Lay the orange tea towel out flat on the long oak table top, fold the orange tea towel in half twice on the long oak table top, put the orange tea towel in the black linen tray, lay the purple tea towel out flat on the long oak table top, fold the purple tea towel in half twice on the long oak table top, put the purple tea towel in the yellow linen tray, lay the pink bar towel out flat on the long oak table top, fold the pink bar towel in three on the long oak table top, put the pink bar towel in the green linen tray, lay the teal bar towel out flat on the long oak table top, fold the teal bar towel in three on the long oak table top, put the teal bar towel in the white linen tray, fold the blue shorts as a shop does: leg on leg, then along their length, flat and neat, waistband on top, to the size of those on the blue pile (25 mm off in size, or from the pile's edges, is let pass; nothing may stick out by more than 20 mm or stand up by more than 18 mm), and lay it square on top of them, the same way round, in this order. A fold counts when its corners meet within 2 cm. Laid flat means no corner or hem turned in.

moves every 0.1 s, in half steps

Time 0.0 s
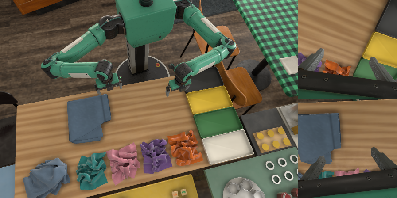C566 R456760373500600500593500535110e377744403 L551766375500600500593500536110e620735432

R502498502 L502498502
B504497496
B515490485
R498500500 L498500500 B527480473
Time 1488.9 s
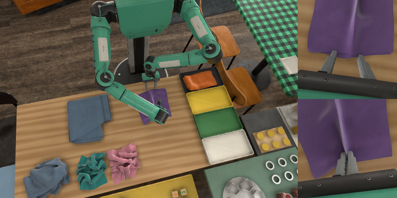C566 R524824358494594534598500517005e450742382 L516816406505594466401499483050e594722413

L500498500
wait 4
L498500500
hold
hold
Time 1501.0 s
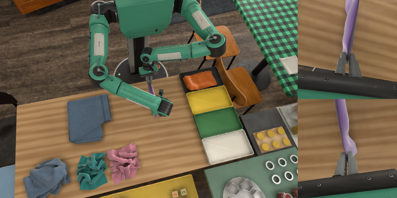C566 R524792358491594533597500526005e446725379 L513791402508594467403500474009e594706414

R493498511500508500500 L507498509500510502500
R484496519500518502500 L515498514500518502500e529492513
R482496522500522502500e470496499 L517496516500522502500e533490515
R484496523500522502500 L515496516500522502500e533494513
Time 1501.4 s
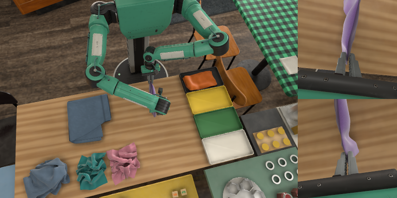C566 R522792361493594534599502515005e441725379 L515791404504594466401498485009e598705416

R484496523502520502500 L515494516500522502500
R484498523502520502500 L516496518500522502500
R484498523502522502500 L517498516500522502500
R484494523500522502500 L517498516500522502500
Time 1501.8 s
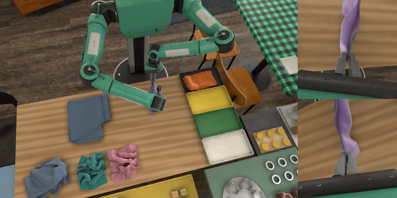C566 R518792365497594535600503499005e434723379 L518790407497594466400497501009e605704419

R482494522500522502500 L515498516502522502500
R482494522500522502500 L516496518502522504500
R482496522502522502500 L514496517500522504500
R484496521502522502500 L514498517500522502500
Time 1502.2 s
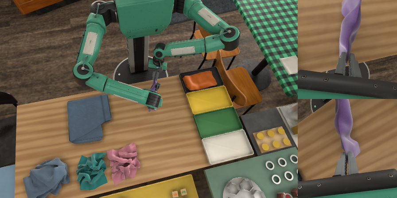C566 R515791370501594535598505483005e427723380 L522790410489594468402495517008e613704423

R484496521500522502500 L514498517500522502500e530490521
R484496523500520502500 L514496517500522502500
R482494522502522502500 L514496517500522502500
R482494522502522502500 L516496518502522502500
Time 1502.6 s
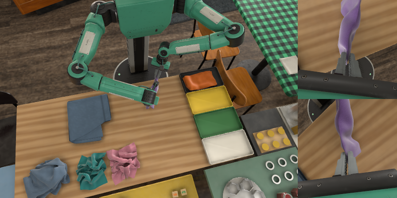C566 R511790374506594535594506468004e420722381 L525790414483594470406493533008e619702428

R482494520500522504500 L516498518502522502500
R484494521500522504500 L516498518500522502500
R484496521500522502500 L516498518500522504500
R482496522502522502500 L514496517502522504500
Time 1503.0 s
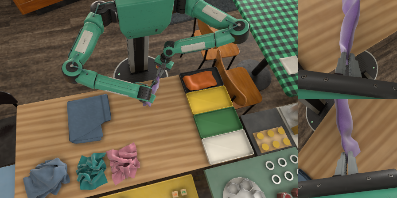C566 R507790378509594534588508453004e413721383 L528789417476594474413491548008e626702434

R483498530504520502500 L510496517504522502504e522488524
R486500539506520505500e479498506 L507498515504520502500e516488520
R488500543506520505500 L504500517506520505500e516494518
R488498543508522505500 L504500517506522505500e517496516
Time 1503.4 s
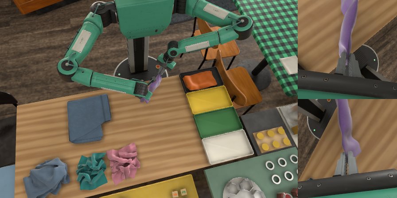C566 R504790385512593535579512440004e408720384 L530789420470594481421487560008e631700438

R488500543508522505500 L504502517508522505500e515496516
R488500543508520505500 L504502517508520505500e513498515
R488498543506520505500 L504500517508520505500e515500514
R488500545506520505500 L504500517506522505500e513500511
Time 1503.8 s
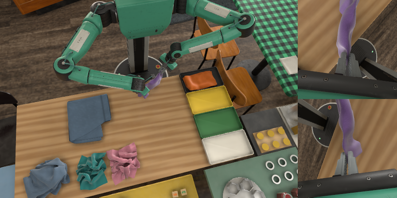C566 R502790394514592538568518429004e403720386 L531790423465593491432481571008e634699441

R488502543508522505500 L504500519506522505500e513502511
R486502543508522505500 L504500519507520507500e513506511
R488500541508520505500 L506500517506522505500
R486500539506520505500 L506500517506522505500
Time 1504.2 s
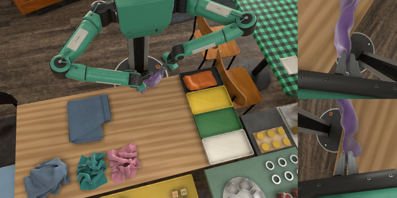C566 R499790403517590540556525421004e399720388 L532790426460592501445475580008e636700444

R486502539506520505500 L506500517506522505500
R486500543508520505500 L506500517506522505500
R486500543508522505500 L506500517508520505500
R486500543508522505500 L506500517508520505500
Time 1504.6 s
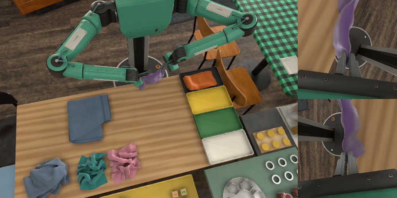C566 R496791412520589541542530414004e394721390 L534790430458590512459470586008e639703446

R486500541506520505500 L506500519506522505500
R486500541505520507500 L508500519506522503500
R488500541508520505500 L508500517506522503500
R488500541508520505500 L506500517506520505500
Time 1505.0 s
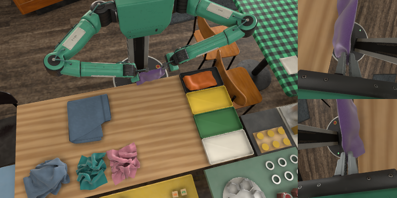C566 R493791420523588542527536411004e390721393 L536790433458588523473464590008e640706447

R490508537510512505500 L500508520508512505500
R493518531512504503500 L495518526512504503500
R495522530512500503500 L493522529514502503500
R493522529512500503500 L493524531512500503500
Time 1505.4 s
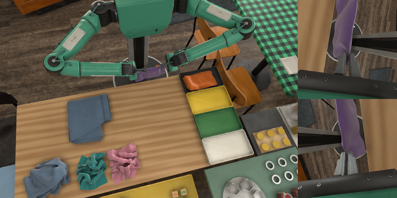C566 R492795427523585548521543412004e389725393 L535793438457585532480457588008e640711446

R493520529512500503500e504516498 L493522531512500503500
R493522527512500503500e504514496 L493524529512500503500
R494530520510500503500 L496530518510500503500e495524491
R497538508508500503500 L497536508508500503500
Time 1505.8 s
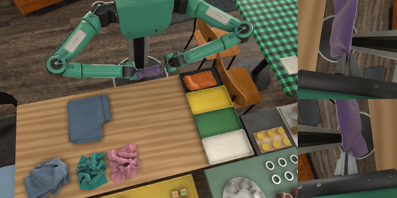C566 R490800432522581555520551416004e390728393 L534799443455581539481449584008e640717445

R500540502506500503500 L498540500506500501500
R500540500506500501500 L500542502506500501500
R498522500 L502522500
L500506502
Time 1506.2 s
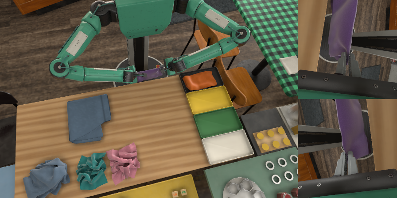C566 R490808432521579558520555419004e392733393 L534807443455579542481446582008e639722443

L500500504500500500500
R500498502
hold
hold
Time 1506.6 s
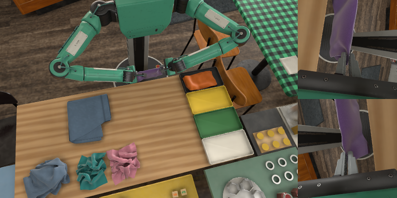C566 R490808432521579558520554419004e392733393 L534807443454579542481445582008e639722443

hold
hold
hold
L500498502
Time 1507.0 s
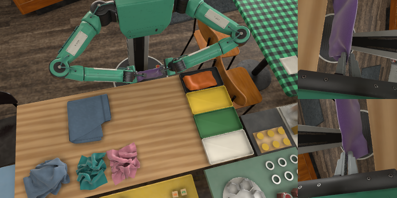C566 R490808432521579558520554419004e392733393 L534807443454579542481446582008e639722443

hold
hold
hold
hold
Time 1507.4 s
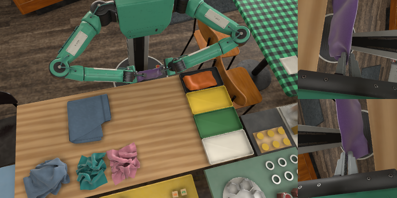C566 R490808432521579558520554419004e392733393 L534807443454579542481446582008e639722443

hold
hold
hold
hold
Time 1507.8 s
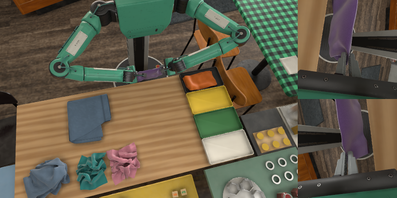C566 R490808432521579558520554419004e392733393 L534807443454579542481445582008e639722443

hold
hold
hold
hold
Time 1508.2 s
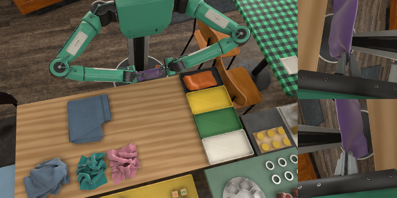C566 R490808432521579558520554419004e392733393 L534807443454579542481446582008e639722443

hold
hold
hold
hold
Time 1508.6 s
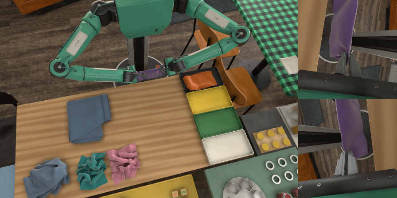C566 R490808432521579558520554419004e392733393 L534807443454579542481446582008e639722443

hold
hold
hold
hold
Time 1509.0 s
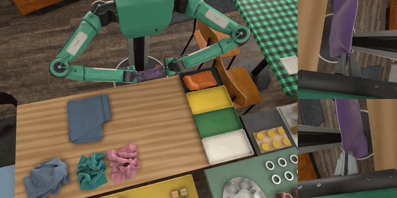C566 R490808432521579558520554419004e392733393 L534807443454579542481446582008e639722443

hold
hold
hold
hold
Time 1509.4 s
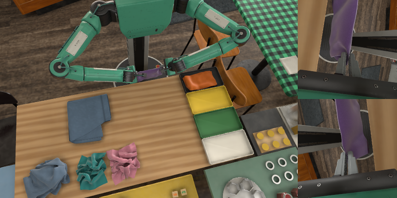C566 R490808432521579558520554419004e392733393 L534807443454579542481446582008e639722443

hold
hold
hold
hold
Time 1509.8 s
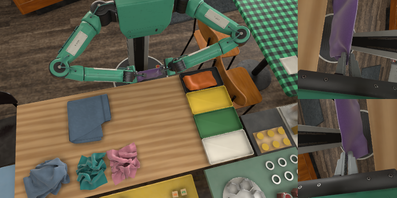C566 R490808432521579558520554419004e392733393 L534807443454579542481446582008e639722443

hold
hold
hold
hold
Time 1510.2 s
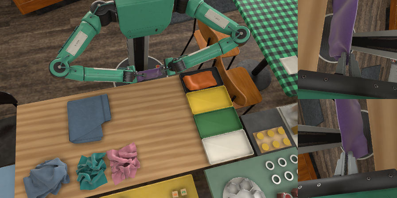C566 R490808432521579558520554419004e392733393 L534807443454579542481446582008e639722443

hold
hold
hold
hold
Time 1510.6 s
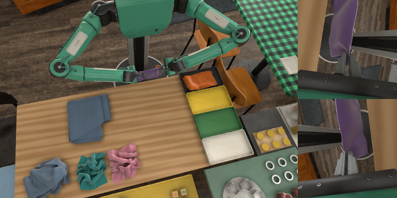C566 R490808432521579558520554419004e392733393 L534807443454579542481446582008e639722443

hold
hold
hold
hold
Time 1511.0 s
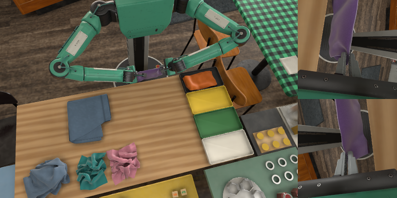C566 R490808432521579558520554419004e392733393 L534807443454579542481446582008e639722443

hold
hold
hold
hold
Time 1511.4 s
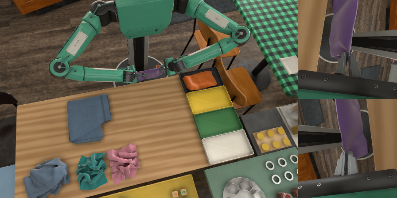C566 R490808432521579558520554419004e392733393 L534807443454579542481446582008e639722443

hold
hold
hold
hold
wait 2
